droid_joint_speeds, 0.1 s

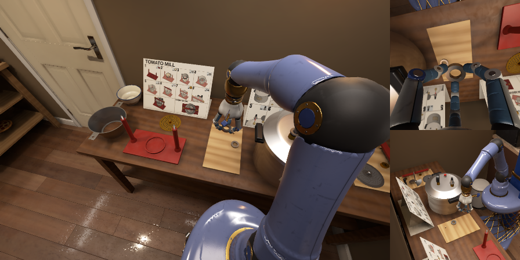R joints -5 17 15 102 -5 61 -27, 474 133 213, 1 0 -100, 65 76 0, 36, tips 0 -24 147, 23 13 146, -24 14 147. Torso joints 475. Base. Camera 14 168 734, 62 14 -78, 22 -98 0

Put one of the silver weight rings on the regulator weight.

[0.16, -0.20, 0.08, -0.20, 0.05, 0.36, -0.74, 0.85, 0.000, 0.000, 0.000, 0.000, 0.000, 0.000, 0.000, 0.000, 0.000, 0.000, 0.000, 0.000, 0.00]
